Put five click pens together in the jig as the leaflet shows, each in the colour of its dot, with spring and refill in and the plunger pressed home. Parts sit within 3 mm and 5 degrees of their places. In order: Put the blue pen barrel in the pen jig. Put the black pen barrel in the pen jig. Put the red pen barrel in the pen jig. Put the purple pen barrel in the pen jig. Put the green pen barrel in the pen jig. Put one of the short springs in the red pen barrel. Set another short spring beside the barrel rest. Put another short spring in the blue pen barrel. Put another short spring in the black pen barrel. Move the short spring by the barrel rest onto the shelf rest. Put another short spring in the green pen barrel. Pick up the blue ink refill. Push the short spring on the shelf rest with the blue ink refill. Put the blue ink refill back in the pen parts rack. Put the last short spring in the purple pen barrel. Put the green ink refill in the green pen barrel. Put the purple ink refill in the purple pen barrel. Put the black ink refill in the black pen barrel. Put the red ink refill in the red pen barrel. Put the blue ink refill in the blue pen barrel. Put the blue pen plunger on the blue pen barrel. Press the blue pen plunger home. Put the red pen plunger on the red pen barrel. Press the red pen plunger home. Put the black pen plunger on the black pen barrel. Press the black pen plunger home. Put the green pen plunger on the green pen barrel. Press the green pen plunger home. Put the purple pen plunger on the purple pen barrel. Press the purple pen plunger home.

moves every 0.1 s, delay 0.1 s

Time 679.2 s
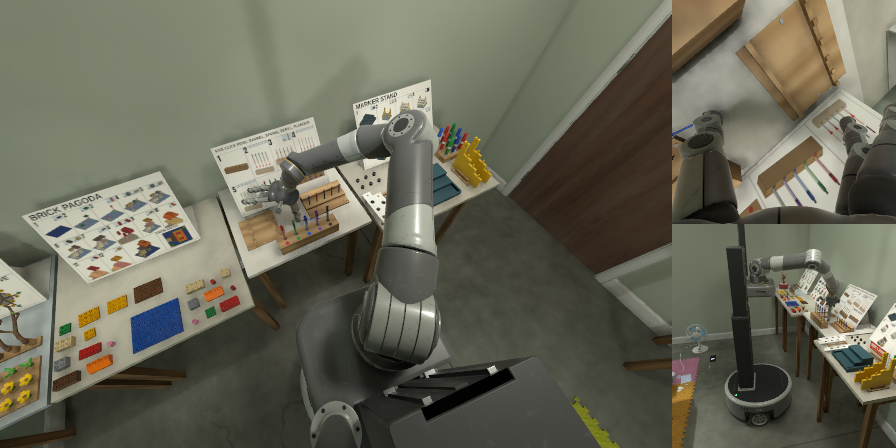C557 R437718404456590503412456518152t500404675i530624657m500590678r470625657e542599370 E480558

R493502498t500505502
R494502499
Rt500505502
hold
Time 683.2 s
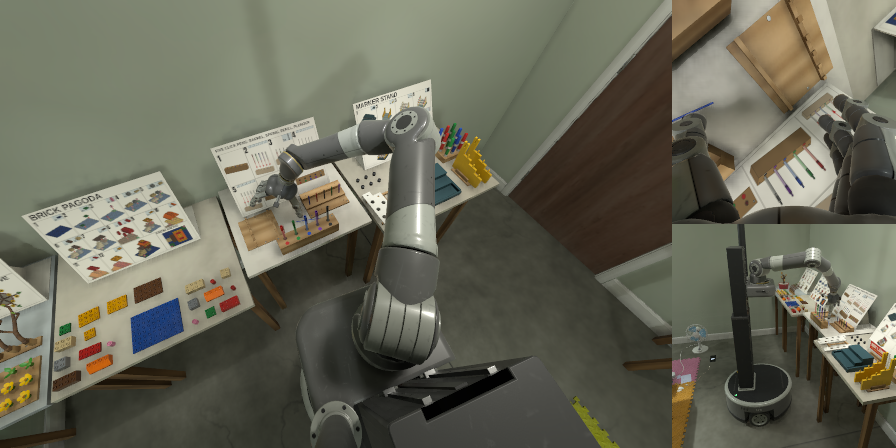C558 R436712407455589503413455518148t500388663i530575681m500559681r470575681e543597370 E480558

Ri500483503m500484500r500483503
Ri500483502m500484499r500483502
Ri500483501m500484498r500483501
Ri500483500m500484497r500483500
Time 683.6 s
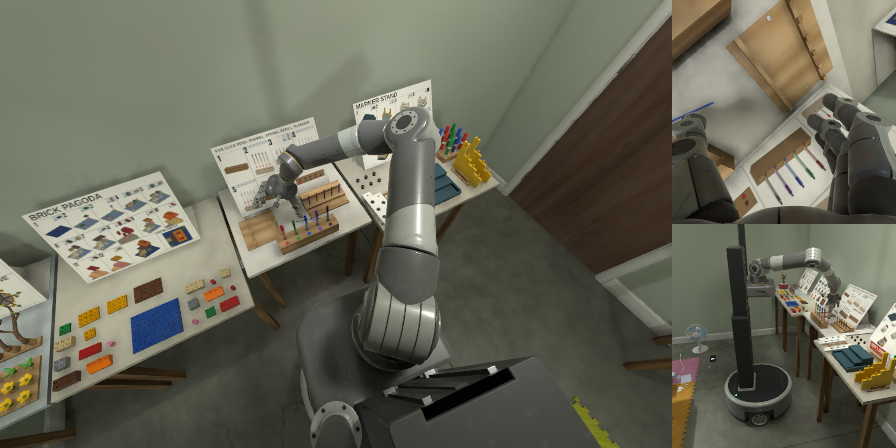C558 R436712407455589503413455518130t500388663i530559684m500541680r470559683e543597370 E480558

Ri500483499m500485496r500483499
Rt500500501i500484499m500485496r500484498
Ri500484498m500485495r500484498
Rt500499500i500484497m500486495r500484497
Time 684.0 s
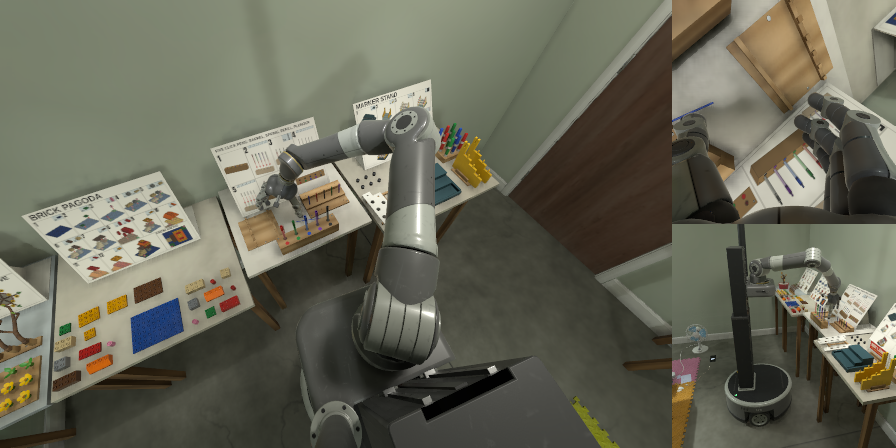C558 R436712407455589503413455518111t500387663i530538683m500522676r470538683e543597370 E480558

Rt500496497i500484496m500486494r500484496
Ri500484496m500486493r500485496
Ri500485495m500487493r500485495
R500504499500499497500i500485494m500487492r500485494
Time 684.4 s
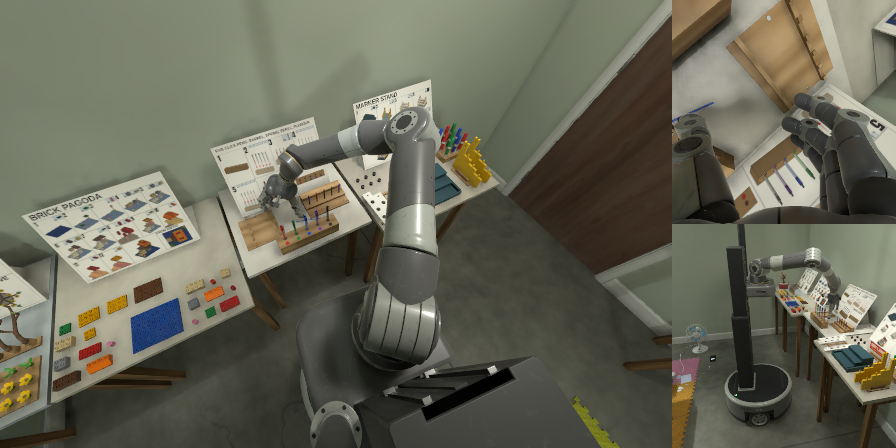C558 R436712407455589503413455518097t500384662i530519680m500505670r470519679e543597370 E480558

R500507499499498494500i500485494m500488492r500486494
R500509498499498492500i500486493m500488491r500486493
R501511498499497491500i500486492m500489491r500486492
R501511497498497491500i500487492m500492492r500487492e479504502
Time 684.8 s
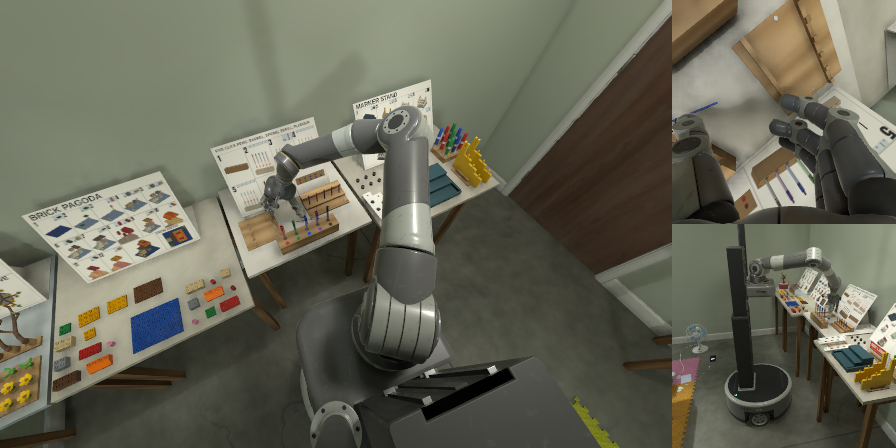C558 R437714406461592501409462516083t500383661i530501673m500490660r470502672e538596370 E480558

R499510497498498490500i500490493m500495493r500489492e478504502
R499509498499498491500i500493494m500497494r500492493e477502501
R500508499499498492500i500496495m500498495r500494494
R501507498499498493500i500497495m500498495r500496495
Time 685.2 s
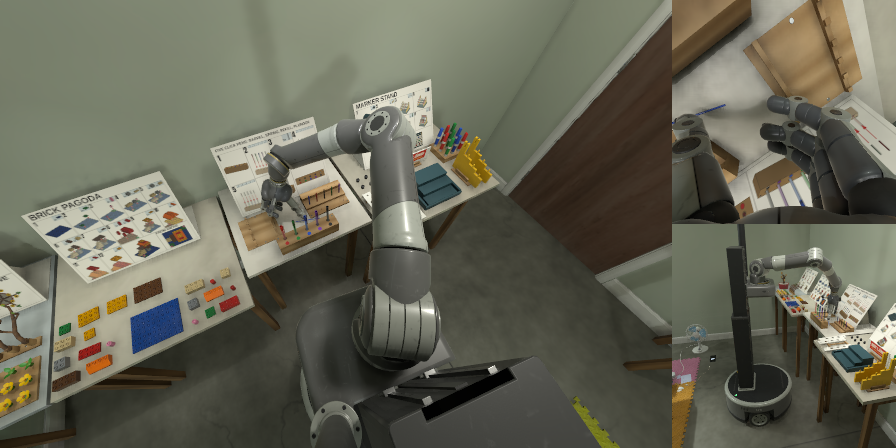C558 R437719405474597498404475513075t500383661i530488664m500482650r470488662e529597371 E480558

R501505498499498495500i500498496m500498495r500497495
R501504498500499497500i500498496m500498495r500498495
Ri500498495m500499495r500498495
Ri500498495r500498495
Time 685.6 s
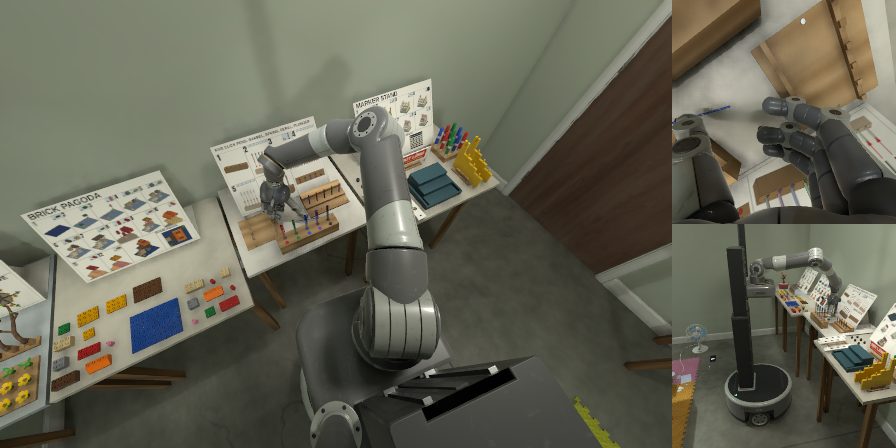C558 R438721404482598496402482511073t500383661i530484658m500479644r470483656e523597371 E480558

Ri500498495r500498495
Ri500498495r500498495
Ri500498495r500498495
Ri500498495r500499495
Ri500499495r500499495
Ri500499495r500499495
Ri500499495
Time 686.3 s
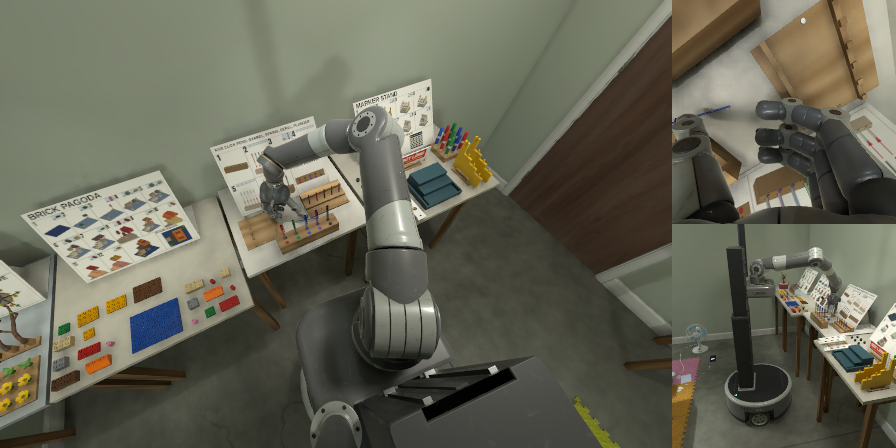C558 R437721404482598496402482511072t500383661i530480645m500479641r470479643e523597371 E480558

R500501500i500499496
R500503501r500500499
R499505501
R499505500
R500503500
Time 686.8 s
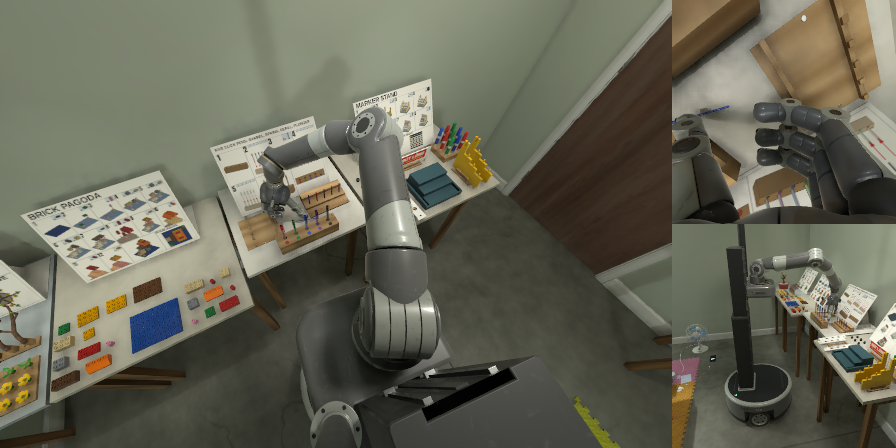C558 R437722404482598496402482511072t500383661i530479641m500479641r470479641e523598371 E480558

R500501500t500501501
Rt500502501
hold
hold
Rt500502501
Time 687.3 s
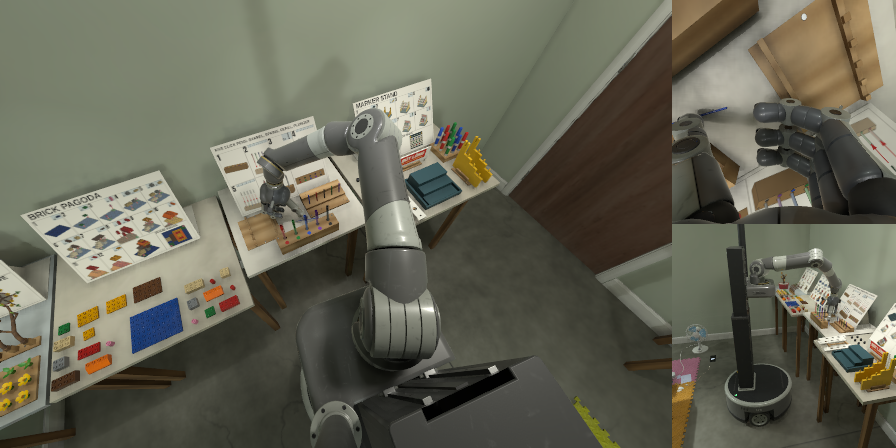C558 R437723404482598496402482511071t500385662i530479641m500479641r470479641e522599371 E480558

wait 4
R500502500
R500507500e501508501
R500509500e501511501
R501506500
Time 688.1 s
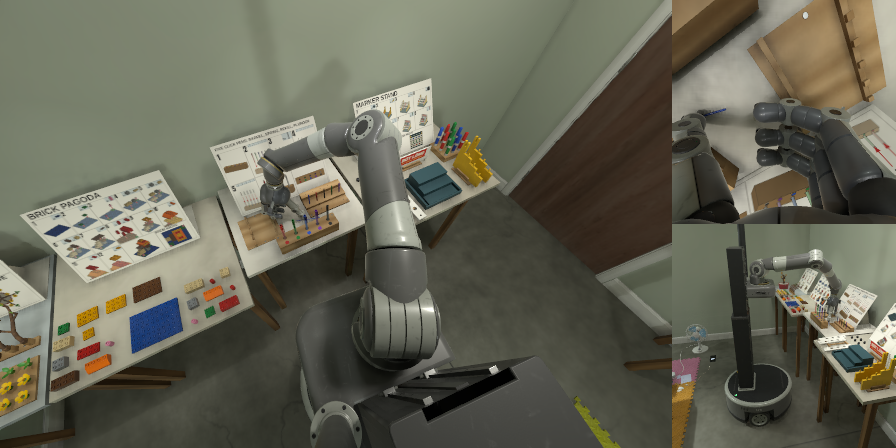C558 R437724404482598496402483511068t500387663i530479641m500479641r470479641e522599372 E480558

R500501500t500501500
Rt500502501
Rt500503501
Rt500504502
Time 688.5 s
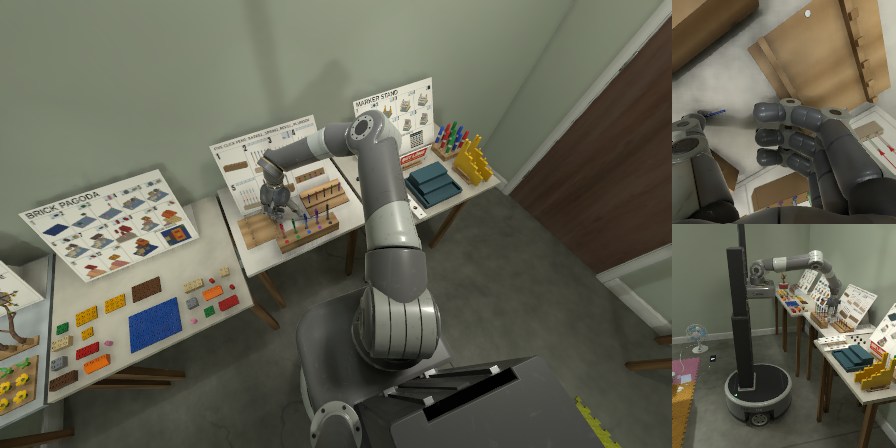C558 R437724404482598496402483511068t500387663i530479641m500479641r470479641e522600372 E480558

Rt500504503
Rt500504504
Rt500504504
Rt500505504
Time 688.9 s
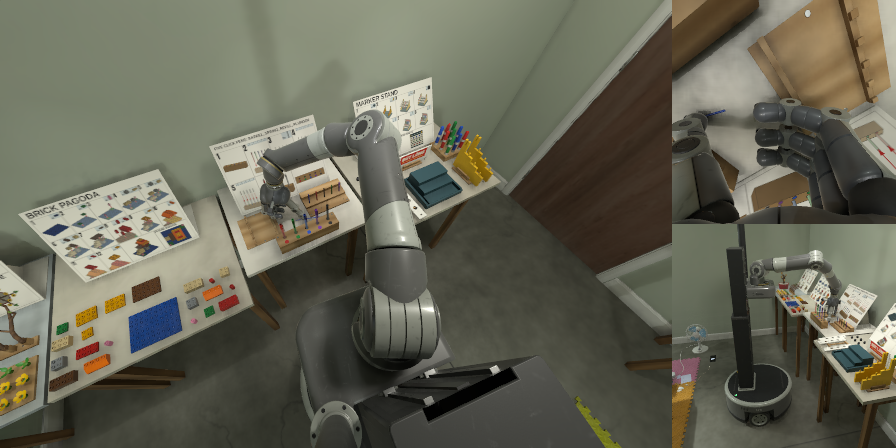C558 R437724404483598496402483511066t500389664i530479641m500479641r470479641e522600372 E480558

Rt500504503
Rt500501501
Rt500499498
Rt500495495
R499501500t500493493
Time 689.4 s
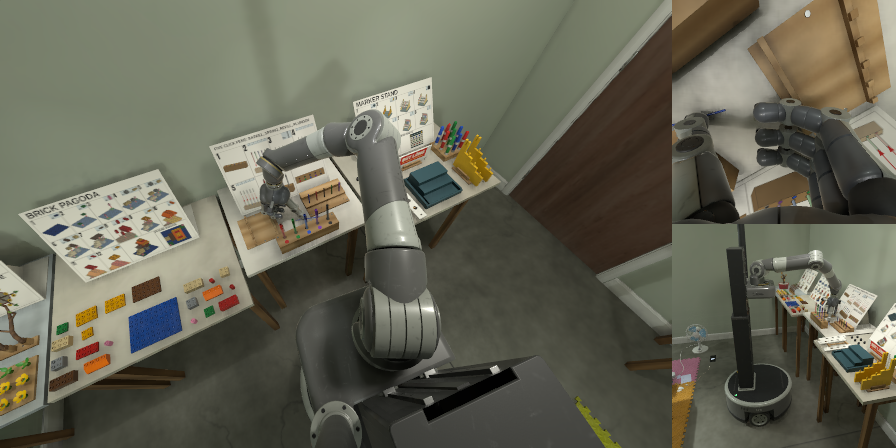C558 R437724404483598496402484511066t500389665i530479641m500479641r470479641e522600372 E480558

R498500500t500495495
R496500499t500499499
R495500498t500502502
R494500498t500503503
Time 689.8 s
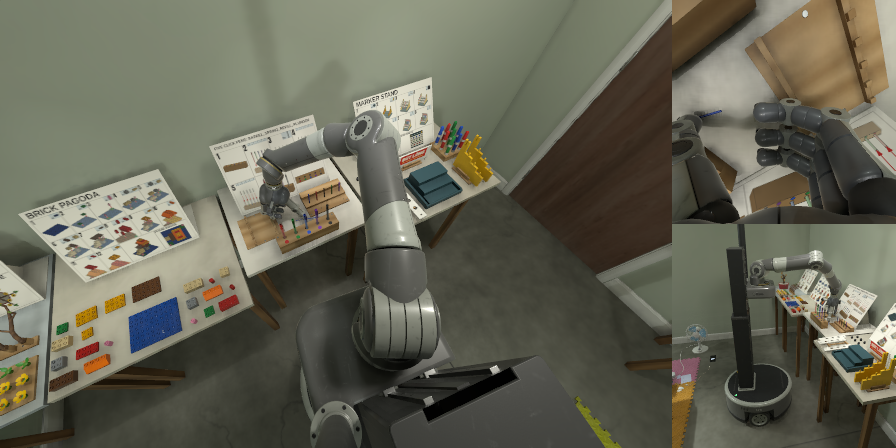C558 R436724404482598496402483511071t500384660i530479641m500479641r470479641e521600372 E480558

R494500499
R494500499t500504504
R495500499t500507506
R497501499t500510508
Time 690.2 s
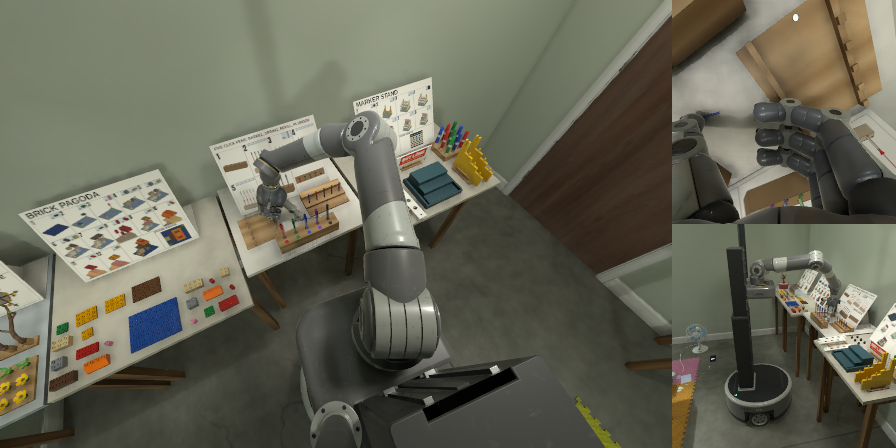C558 R434724403482598496402483511069t500386662i530479641m500479641r470479641e519600371 E480558

R499501499t500510507
hold
Rt500504502
Rt500498498
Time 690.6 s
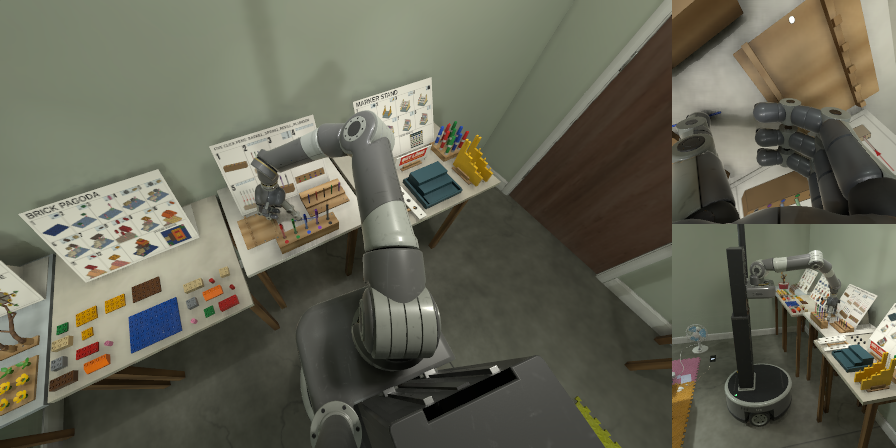C557 R433724403483598496402484511064t500391667i530479641m500479641r470479641e518600371 E480558

Rt500493494
R500502500t500491492
Rt500491491
Rt500494494
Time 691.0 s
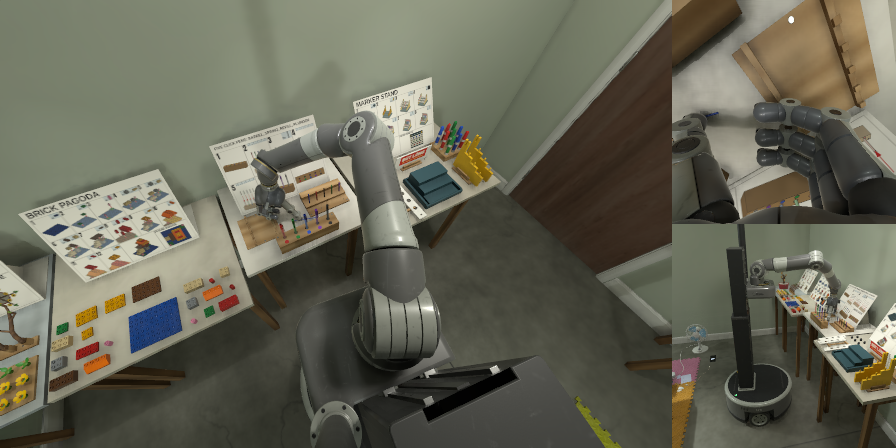C558 R433724403483598496402483511068t500387662i530479641m500479641r470479641e518600371 E480558

Rt500500501
Rt500507507
Rt500509508
hold
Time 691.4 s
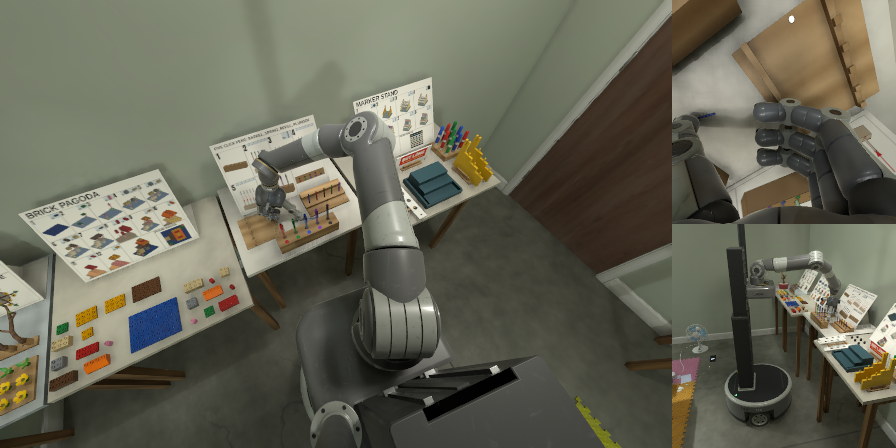C558 R433724403482598496402483511072t500383660i530479641m500479641r470479641e519601371 E480558

Rt500512509
Rt500515510
Rt500516510
Rt500516509
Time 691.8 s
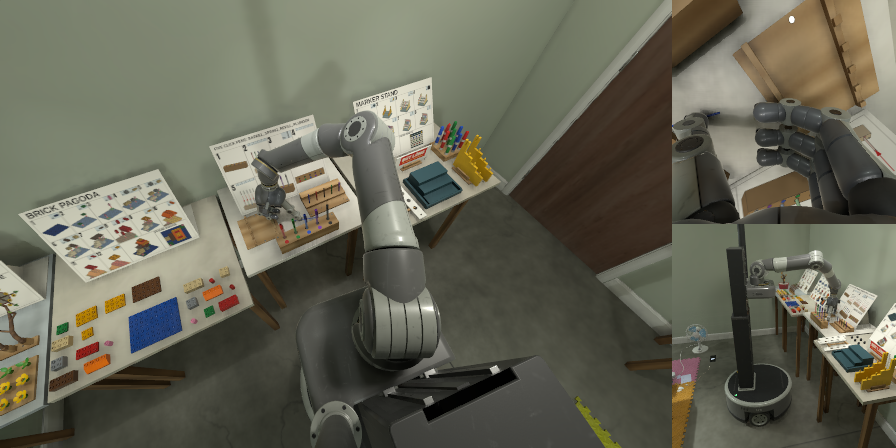C557 R433724403483598496402483511064t500391666i530479641m500479641r470479641e518600371 E480558

Rt500511506
Rt500504501
Rt500496496
Rt500489492
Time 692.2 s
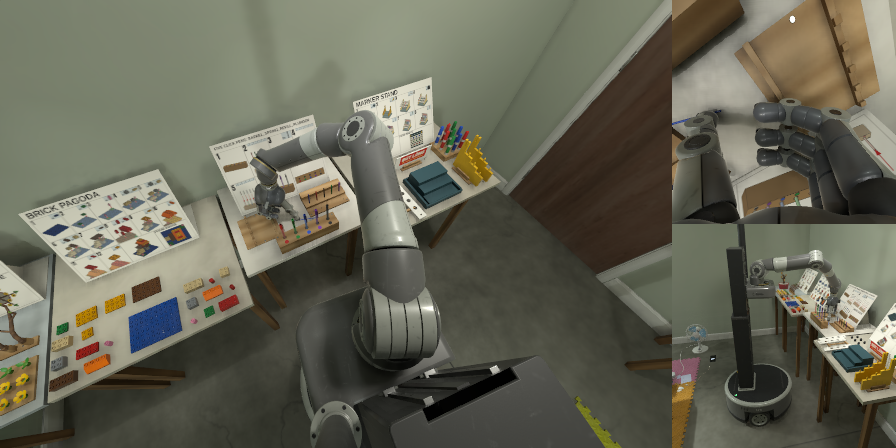C557 R433723403484599496402485511056t500399671i530479641m500479641r470479641e517600371 E480558

Rt500484489
Rt500484489
Rt500490493
Rt500502502
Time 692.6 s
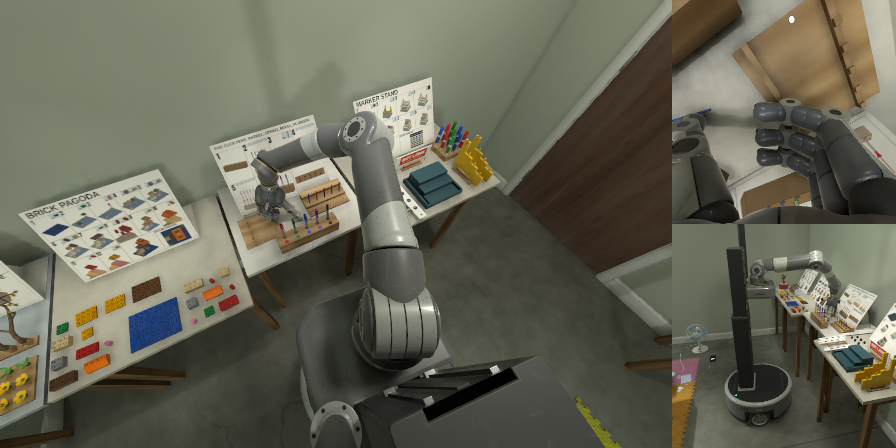C558 R433724403483598496402483511071t500385661i530479641m500479641r470479641e518600371 E480558

Rt500508506
Rt500509507
hold
Rt500504503
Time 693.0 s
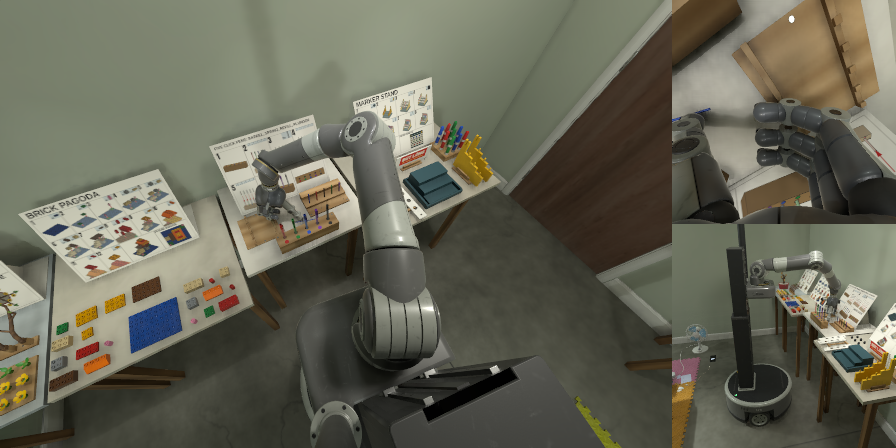C558 R433724403482598496402482511068t500387663i530479641m500479641r470479641e519601371 E480558

Rt500506504
Rt500507505
R500499500t500508505
R502495500499500499500t500508504
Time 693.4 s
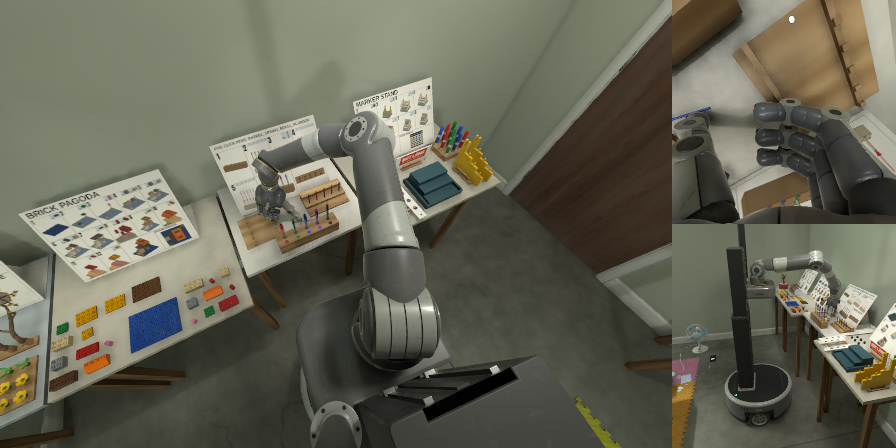C558 R433724403482598496402483511064t500391666i530479641m500479641r470479641e519600371 E480558

R504491501499500497500t500504502
R508491501499500494500t500498498
R512495501499500493500t500494497
R513498501499500493500t500494497
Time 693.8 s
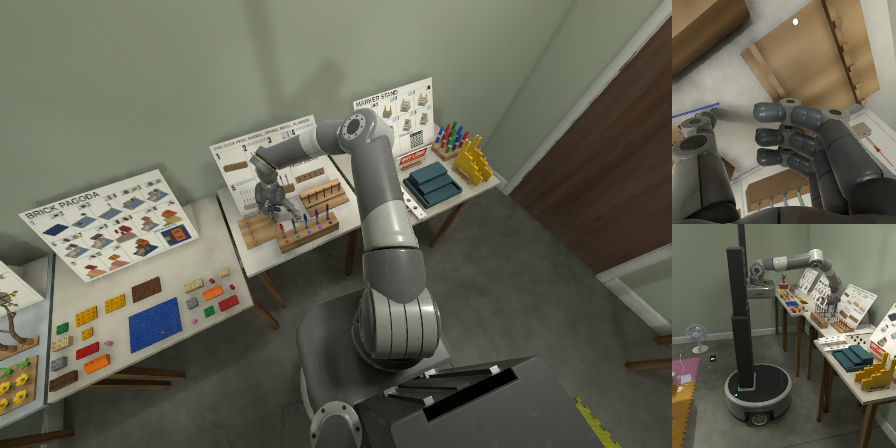C558 R435721403487599495401488511058t500397670i530479641m500479641r470479641e517598371 E480558

R513499500499500494500t500496498
R514499500500500494500
R515500500500500495500t500499499
R509500500
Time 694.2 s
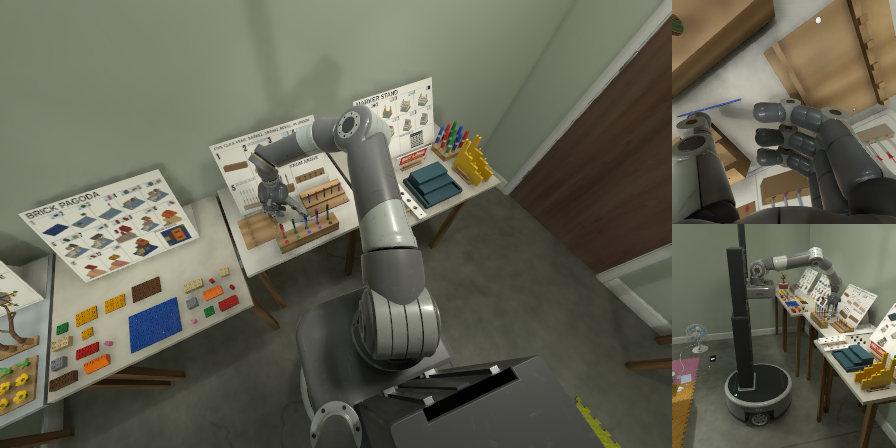C558 R441721404497600494401497512064t500392667i530479641m500479641r470479641e515595370 E480558

hold
hold
R500500500
Rt500502502
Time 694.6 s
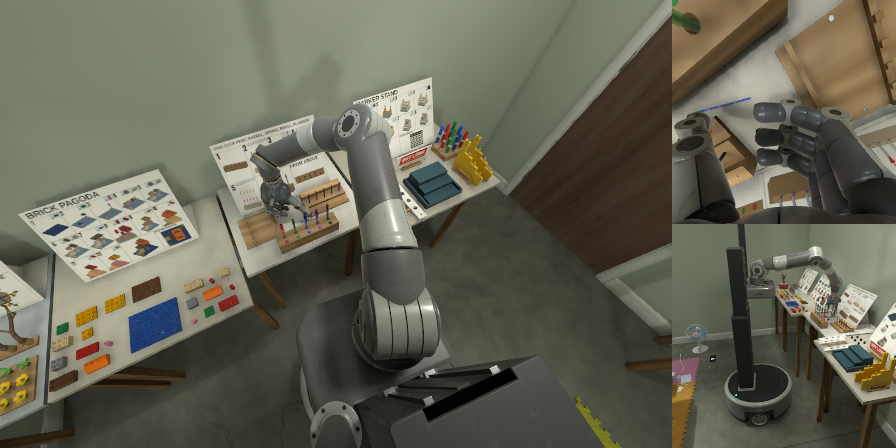C558 R444721404499600494401499512064t500391666i530479641m500479641r470479641e515595370 E480558

Rt500511507
Rt500513507
hold
Rt500508503
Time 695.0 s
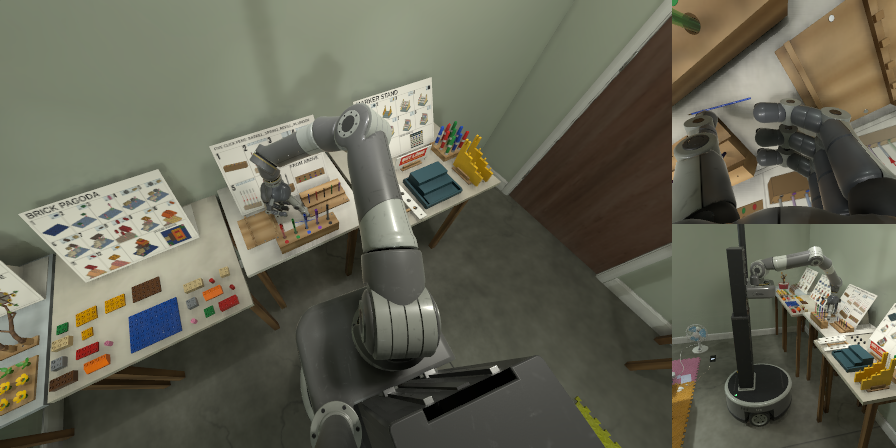C558 R444721404499600494401499512055t500400672i530479641m500479641r470479641e515595370 E480558

Rt500506502
hold
Rt500503501
Rt500503501
hold
Rt500503501
hold
Rt500503501
hold
Rt500503501
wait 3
R502501501500503499500
